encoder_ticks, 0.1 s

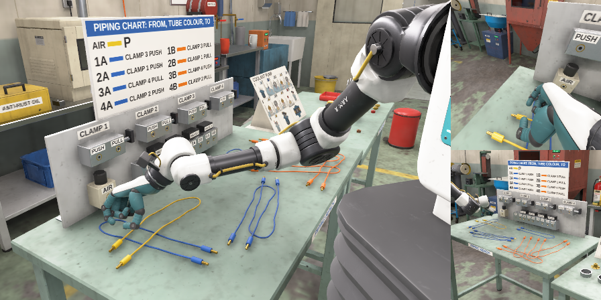R joints -6 44 94 30 -41 62, 472 -470 48, 34 37 -86, 73 -68 0, 14, tips 17 26 106, 17 67 108, 6 44 74, -10 40 66, -21 39 60. Torso joints 389. Base. Camera 430 251 528, -27 -88 -38, -96 29 1
1979,2547,3117,2394,1583,2755,14,17,26,106,17,67,108,6,44,74,-10,40,66,-21,39,60,389,0,0,2048

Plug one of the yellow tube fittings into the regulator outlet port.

2002,2543,3085,2479,1596,2634,14,17,27,106,17,67,108,6,44,75,-10,40,67,-21,39,60,389,0,0,2048
